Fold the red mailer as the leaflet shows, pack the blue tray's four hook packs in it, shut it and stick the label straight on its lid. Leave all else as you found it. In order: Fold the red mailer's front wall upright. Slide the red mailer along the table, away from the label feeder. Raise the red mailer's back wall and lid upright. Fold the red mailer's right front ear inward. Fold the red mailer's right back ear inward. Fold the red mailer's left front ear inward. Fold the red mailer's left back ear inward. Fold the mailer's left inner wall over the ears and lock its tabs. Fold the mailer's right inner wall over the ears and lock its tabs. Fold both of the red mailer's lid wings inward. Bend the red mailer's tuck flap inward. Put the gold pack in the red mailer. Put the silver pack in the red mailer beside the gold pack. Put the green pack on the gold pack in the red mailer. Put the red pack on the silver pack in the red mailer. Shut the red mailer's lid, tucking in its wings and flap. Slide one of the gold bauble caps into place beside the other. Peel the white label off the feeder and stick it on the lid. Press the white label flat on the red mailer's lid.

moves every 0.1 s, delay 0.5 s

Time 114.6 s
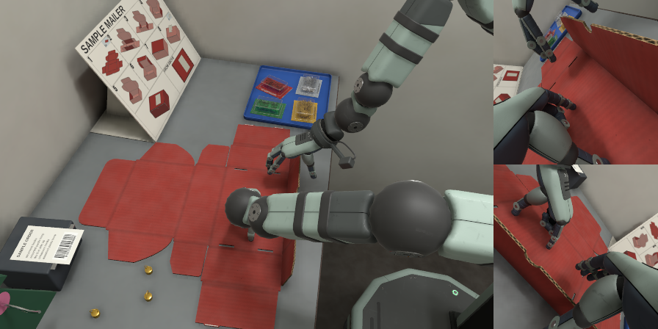C547 R524668402493600501401493512080t513489603i517589604m503590605r490590602e581560411 L503682377500600501496501400054t514507603i513417605m505464562r492466556e548595318

R484498501500500498500
R485500501500500498500
R486502502
R488502502500500499500t500502501
R493502501t500504501 Li501506501
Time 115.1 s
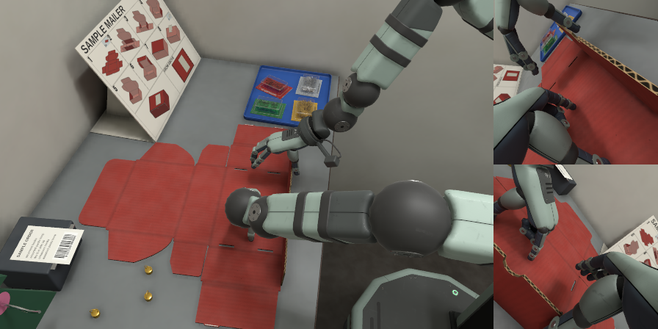C547 R515667404488599501401488512080t513489603i517589604m503590605r490590602e579562412 L503682377500600501496501400054t514507603i513417605m505464562r492466556e548595318

Rt500505502
Rt500506502
hold
Rt500506502 Li501507502
hold
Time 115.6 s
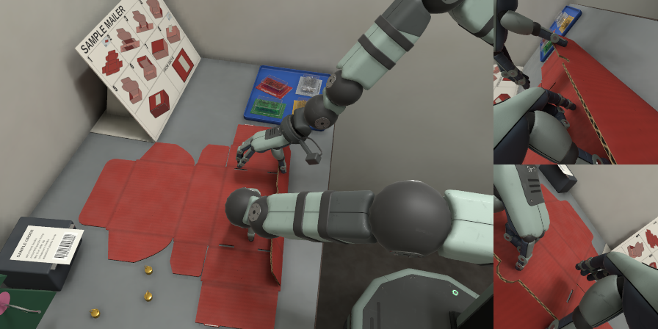C547 R507668405491600501401491512080t513486602i517589604m503590605r490590602e577566412 L503682378500600501496501400054t514507603i513417605m505464562r492466556e548595318

Rt500506502 Li500508502
hold
Li500507501
Li500506501
Li501505501
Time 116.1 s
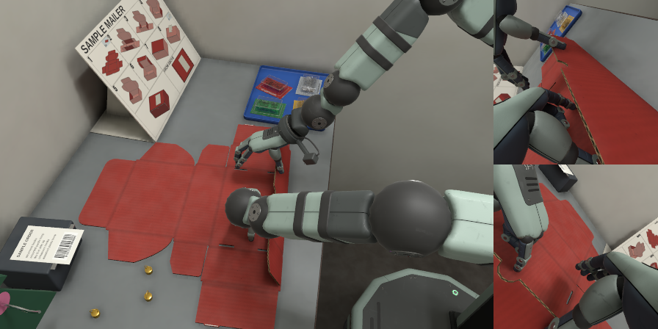C547 R507668405491600501401491512080t513488603i517589604m503590605r490590602e577566412 L503682378500600501496501400054t514507603i513417606m505464562r492466556e548595318

Lt502499500
Li501504501
Rt499505501
Lt503500500
Lt502500500
Li500504501
Li500503500
hold
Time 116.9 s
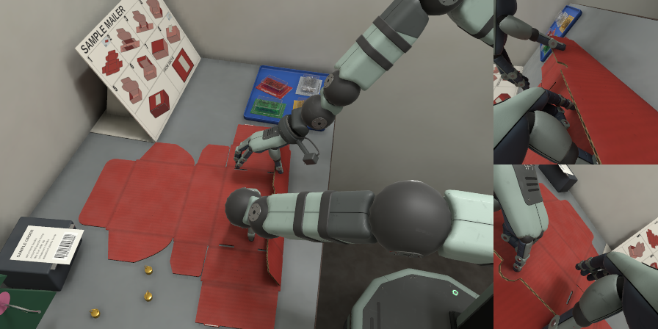C547 R507668405491600501401491512080t513490603i517589604m503590605r490590602e577566412 L503682377500600501496501400054t515507603i513417606m505464562r492466556e548595318

Li501502500
Rt500505501
Li501503501
Li501504501
Rt500506501 Li500505501
hold
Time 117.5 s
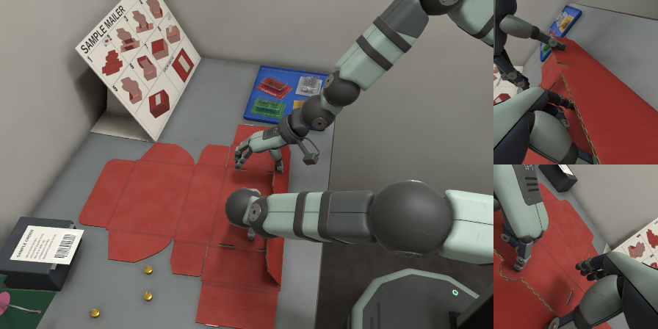C547 R507668405491600501401491512080t512490603i517589604m503590605r490590602e577566412 L503682377500600501496501400054t515507603i513417605m505464562r492466556e548595318

Rt500504501 Li500505501
Rt500502500 Li501506501
hold
Li501507502
hold
Li501508502
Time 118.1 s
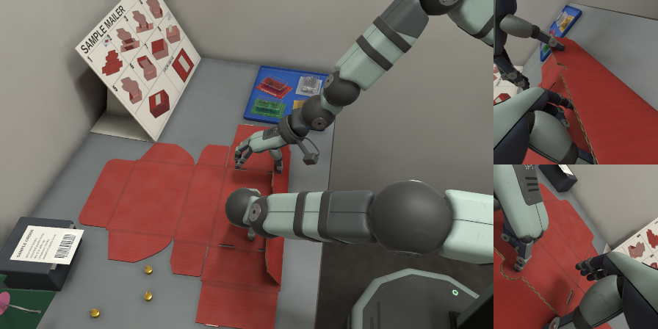C547 R507668405491600501401491512080t513493604i517589604m503590605r490590602e577566412 L503682377500600501496501400054t515507603i513417605m505464562r492466556e548595318

hold
Rt501502500
Li500507501
Li500506501
hold
Rt500502501
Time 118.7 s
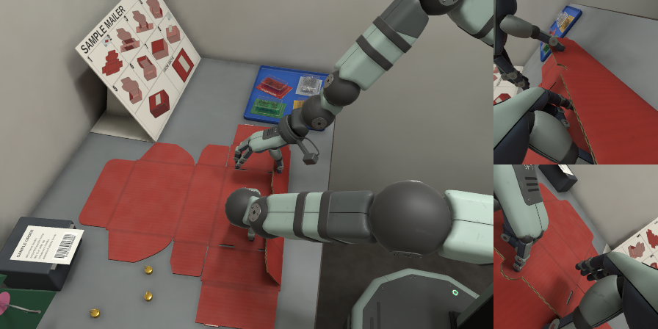C547 R507668405491600501401491512080t513492603i517589604m503590605r490590602e577566412 L503682378500600501496501400054t515507603i513418606m505464562r492466556e548595318

hold
Rt500503501
hold
Li501505501
Rt500503500
hold
hold
Rt500502500
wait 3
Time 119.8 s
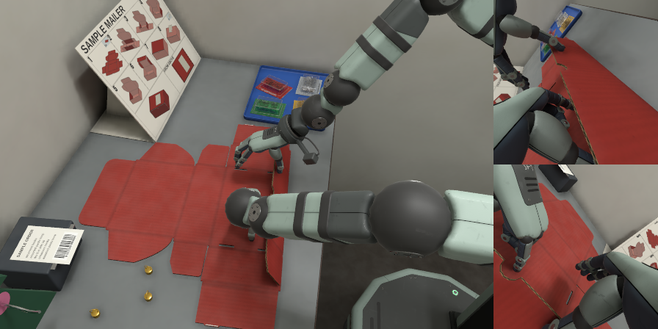C547 R507668405491600501401491512080t513492603i517589604m503590605r490590602e577566412 L503682378500600501496501400054t515507603i513417606m505464562r492466556e548595318

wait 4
Li500505501
hold
R502499500
R509497498500500501500
R517496497500500502500
R522498497500500502500
R522501497500500502500
R519504498500500502500t500499501
R515505499t500496501
R508503500500500501500 Li501505501
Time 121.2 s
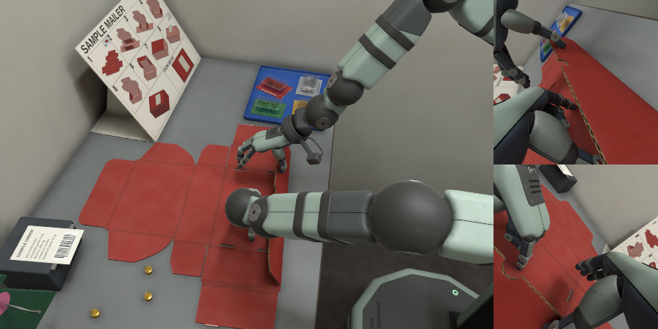C547 R511667404489599501401489512080t513493603i517589604m503590605r490590602e579563412 L503682378500600501496501400054t515507603i513417605m505464562r492466556e548595318

hold
R501500500t500499500
hold
hold
hold
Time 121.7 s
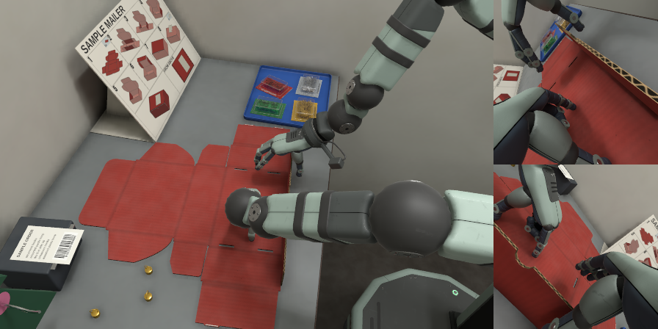C547 R519668403486599501402486512080t513490603i517589604m503590605r490590602e580561411 L503682377500600501496501400054t515507603i513417605m505464562r492466556e548595318

hold
hold
hold
hold
hold
hold
hold
hold
Li500506501
hold
hold
hold
hold
hold
hold
hold
Li501507501
hold
hold
hold
Li501508502
hold
hold
hold
hold
Li500507501
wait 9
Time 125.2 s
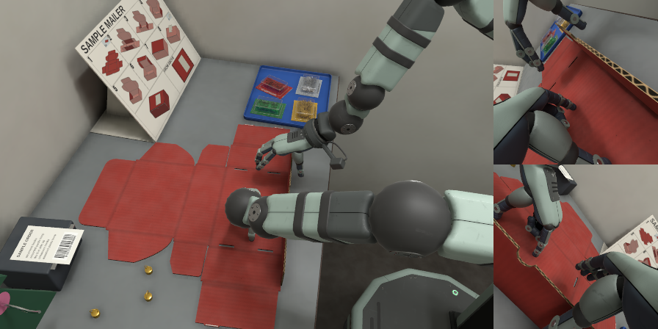C547 R519668403486599501402486512080t513489603i517589604m503590605r490590602e580561411 L503682378500600501496501400054t515508603i513418605m505464562r492466556e548595318

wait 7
Li501507501
hold
hold
hold
hold
hold
Li501508502
hold
hold
R501488499 L503499497
R501476499 L503494497498499500500i501507501
R501471499 L503493501499495500500t498501501
R501473500499500499500m500499500r500499500 L504495506500490500500t497503501i499495499
R499483507494501495500 L505497508500487500500i499488497
R496493513489502491500t500501500i500499500r500499500 L505498508499486500500t498502500i499488497
R494498517486503488500 L504498509499485500500i499491498
R494499518485503488500t500501500m500499500r500499500 L505499508500485500500
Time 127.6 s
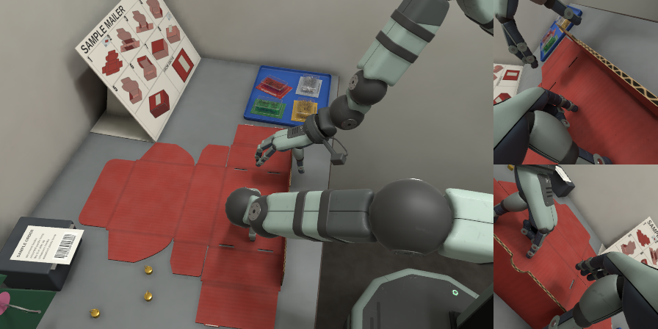C547 R519662403486599501402486512080t513489603i517589604m503590605r490590602e584555411 L503681377500600500498500400051t516507603i514425607m505464562r492466556e548592317

R494498517485503488500 L506499507500486501500
R495498516485503488500t500501501i500499501m500498501r500499500 L506499506500486501500e501498501
R495497517486503488500 L506499507500486500500
R494498518486503488500r500499500 L505499506500486500500
R493498517485504488500m500499500 L505499506500487500500
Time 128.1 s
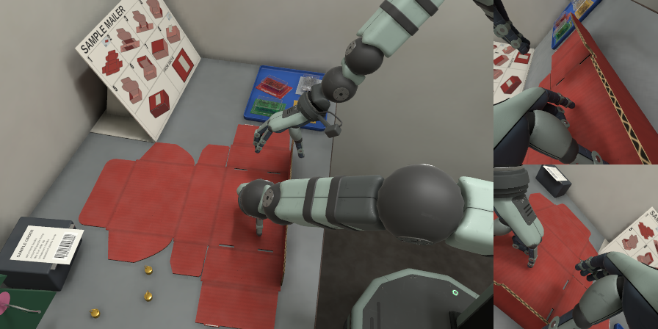C547 R517656408500599485401503516080t513491603i517588604m503589605r490589602e587554425 L505680381501600500523500403060t513511603i513412604m505464562r492466556e549587318

R495499516485504488500t500502500i500499500r500499500 L505501505500489500500
R496499515486503489500t500501500r500499500 L503503502500494500500
R496499514486503488500t500501500i500499500r500499500 L502506500
R495499514486503488500m500499500r500499500 L501507499
R496499514486503489500 L501507500
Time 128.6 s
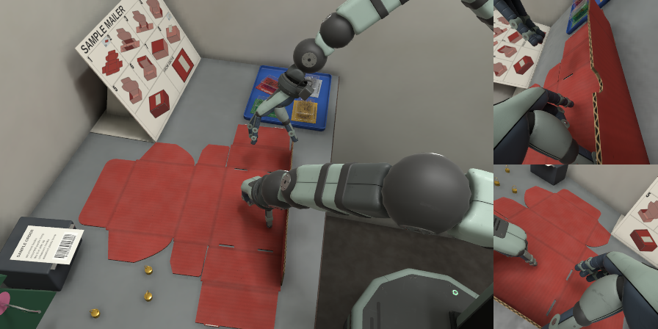C547 R514655417520588458406530518080t513492604i517587605m503587606r490587602e586563440 L507680385500600500548500412061t512511603i512411604m505464562r492466556e550584320

R499500509491502493500 L501505500
hold
Lt501498501i501500500
hold
Lt501497501
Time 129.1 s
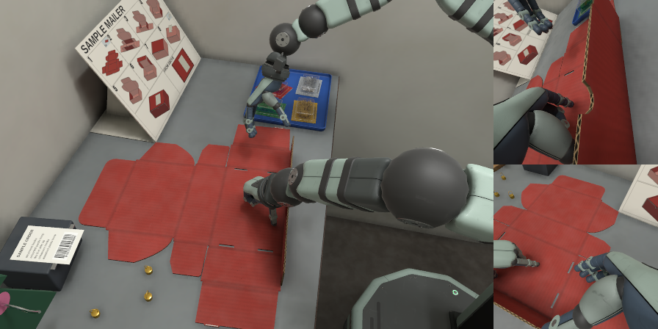C547 R512654424534567434416554512080t513493604i517585605m503586605r490586602e584578449 L508682386500600500555500416061t512511603i512411604m505464562r492466556e550586321

Li501500500
R501500500499503498500 L506503497
R501501502497508494500 L512503495t501497501
R501503504495511491500 L517503494500501500500
R501503505494512490500 L519503494500502500500t503499501i501501501
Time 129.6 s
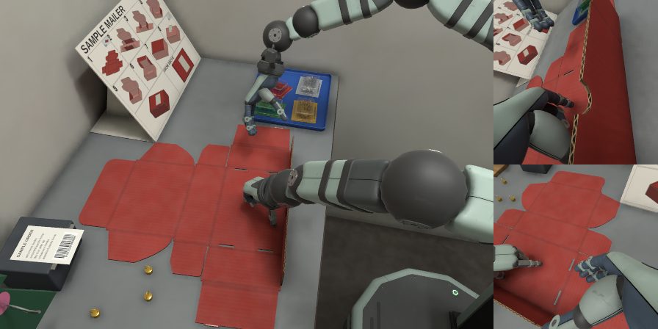C547 R512654426536562431419558510080t513493604i517585605m503586605r490586602e583581449 L508682386500600500555500416062t512512603i512411604m505464562r492466556e550586321

R501503504494513489500 L519503494t504499501
R501503504495513489500 L519503493500501499500t505500500i501502500
R501503505495512490500 L518503493500501499500t506501500
R501503505495512490500 L517503493500501500500
R501503505495513490500 L517502493500501500500t505501500i500503501
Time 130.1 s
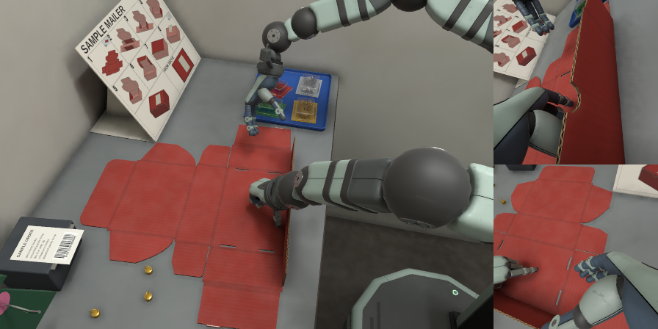C547 R512655427532553422428568516080t513493604i517585605m503586605r490586602e584584451 L513682385500600500554500416060t510509603i513410603m505464562r492466556e550583320

R502504506494512490500 L516502494500502500500i500504502
R502503506494512490500 L516503494i500506502
R502504506495512490500 L517503494t503502500i500507502
R502504506495513490500 L519503493500501499500i500507502
R502504506494513490500 L519504492500502499500t501502499i500507501
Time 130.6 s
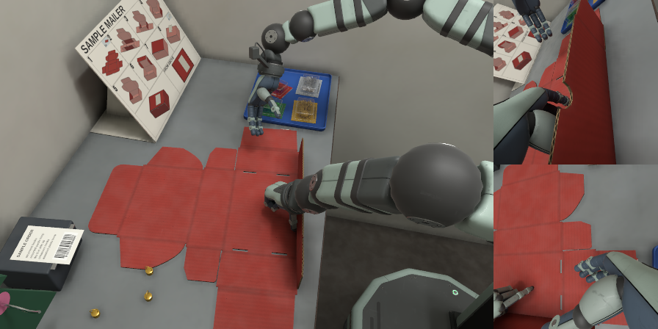C547 R511657430521539410448582524080t513493604i517585605m503586605r490586602e584589453 L521682382500600500552500415059t513509604i514411603m505464562r492466556e551580318

R502504507494512490500 L519504492i500507501
R502504507495512490500 L519504493t500502499i501507501e498502496
R502504507495512490500 L518504494499501499500t502502500i501507502
R502505507495512489500 L518504493499502499500i501507502
R502506507494512489500 L519504492t501502499i502508502
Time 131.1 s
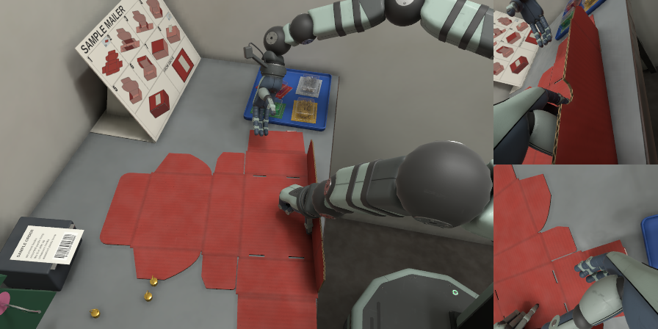C547 R511659434505526404471593523080t513493604i517585605m503586605r490586602e585594456 L529682380500600501550501413058t515510604i512415605m505464562r492466556e551578316

R501505508494513490500 L519504492499502499500
R501504506496510492500 L515504493
Lt502502500
R501499499
hold
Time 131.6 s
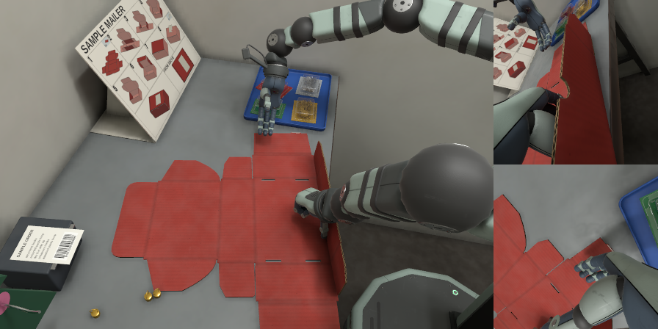C547 R511661438487516402495598517080t513493604i517585605m503586605r490586602e586600457 L538682378499600501548501412057t514511603i512418605m505464562r492466556e551576314

R502499499 Lt501501499
Lt500501499
hold
Lt502501499
Lt502500500
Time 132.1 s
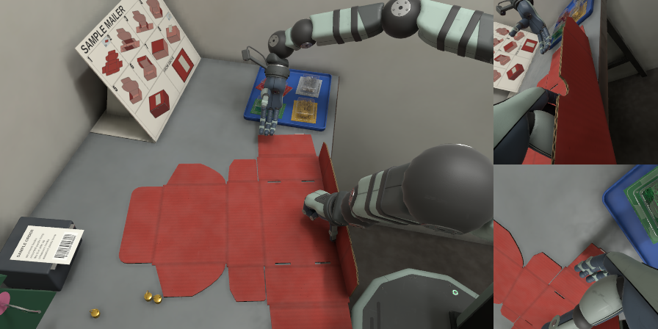C547 R511663440480514403503599513080t513493604i517585605m503586605r490586602e586602457 L541682377499600502547502412057t514511603i513419606m505464562r492466556e551576313

Li502507501
Lt502498501
hold
Lt503498500
Lt503498500
Lt503498500
Lt502497501
hold
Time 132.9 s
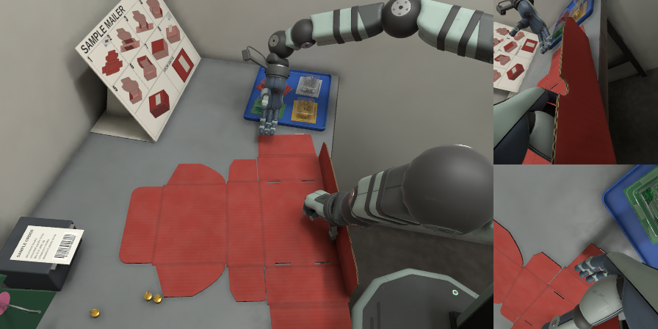C547 R511663440480514403503599513080t513493604i517585605m503586605r490586602e586601457 L541682377499600502548502412057t514510603i513418605m505464562r492466556e551576313

Lt501497501
Lt502496500
Lt502497500i501507502
Lt502499500
Lt501500499
Lt502500500
hold
Li500505500
Lt502499500
Li500504501
Li501504501
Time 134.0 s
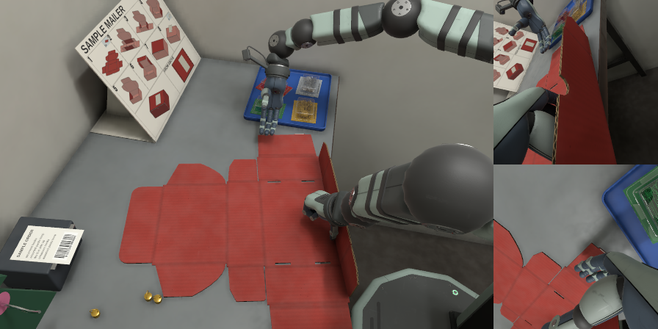C547 R511663440480514403503599513080t513493604i517585605m503586605r490586602e586602457 L541682377499600501547502412053t516507603i513419606m505464562r492466556e551576313

Lt502499500
Lt503500500
hold
Lt502500500
hold
hold
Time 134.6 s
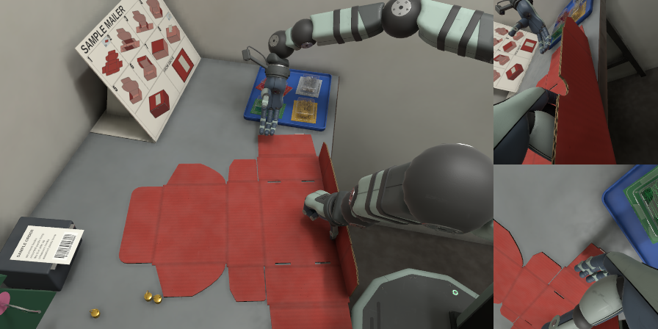C547 R511662440480514403503599513080t513493604i517585605m503586605r490586602e586602457 L541682377499600501547501412053t516507603i513418606m505464562r492466556e551576313

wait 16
Li501504501
hold
hold
hold
hold
Li500503500
hold
hold
hold
Li501504501
hold
Li501505501
Li501506501
hold
hold
Li501507502
hold
hold
hold
Li501506501
hold
Li501505501
hold
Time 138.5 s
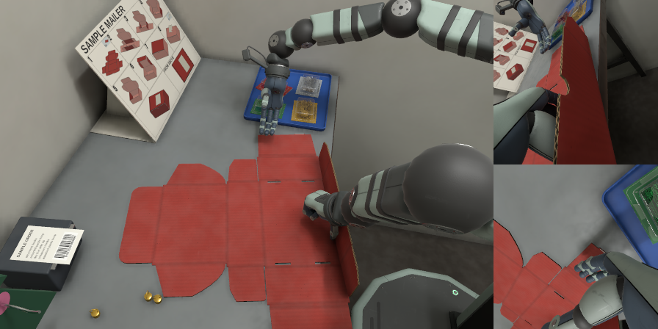C547 R511662440480514403503599513080t513493604i517585605m503586605r490586602e586602457 L541682377499600501547502412053t516507603i513419606m505464562r492466556e551576313

Li501504500
hold
hold
Li501504501
Li501505501
hold
Li501506501
hold
Li501507502
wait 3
Li501506501
hold
Li501505501
hold
Li501504500
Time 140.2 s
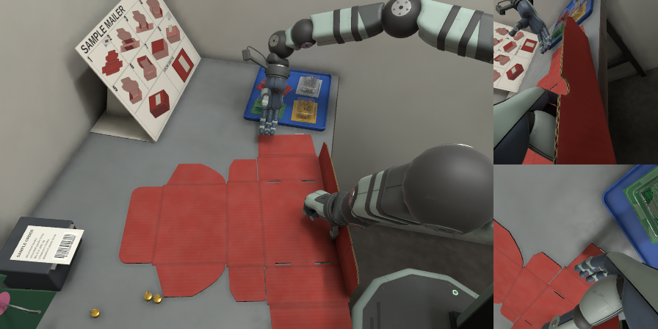C547 R511662440480514403503599513080t513493604i517585605m503586605r490586602e586602457 L541682377499600501547502412053t516507603i513419606m505464562r492466556e551576313

hold
hold
hold
Li501505501
Li501506502
Li501507502
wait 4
Li500506501
Li500505501
hold
